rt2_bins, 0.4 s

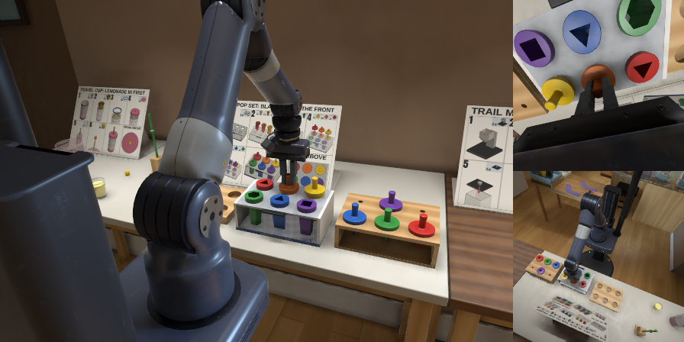R 534 -6 122, 2 0 -100, 0 100 0, 15. Base. Camera -326 -326 596, 81 39 -43, 41 -91 -6

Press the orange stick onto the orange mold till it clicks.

0 128 128 127 128 130 128 239 128 128 128
